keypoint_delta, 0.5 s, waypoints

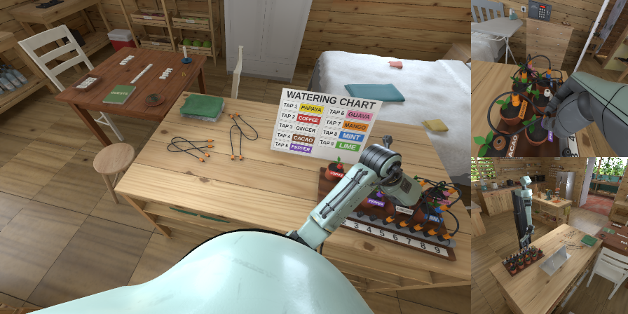R 537 600 315, 21 92 33, 83 1 -56, 0, tips 16 44 147, 22 69 149, 8 54 75, -14 52 67. Base. Camera 1575, 0 79 61, 100 0 0

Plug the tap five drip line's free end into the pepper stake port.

R500503500500500500500500500t506522491i503477490m500500500r500500500 B500500500
